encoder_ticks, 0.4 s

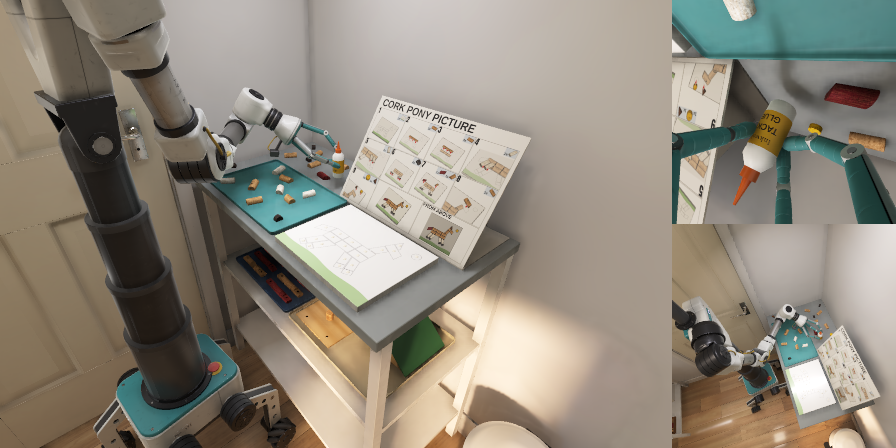R joints 16 -10 -42 69 -53 -89 2, 595 -83 73, 55 -62 -56, 75 67 -1, 19, tips 0 -40 199, 4 2 200, -4 2 200. Torso joints 545. Base. Camera -179 -805 532, 61 57 -55, 68 -73 0
2228,1936,1571,2834,1446,1030,2074,19,0,-40,199,4,2,200,-4,2,200,545,0,0,2048

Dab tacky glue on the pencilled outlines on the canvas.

2233,1944,1574,2800,1453,1060,2097,29,0,-26,197,-15,-8,191,15,-9,191,545,0,0,2048
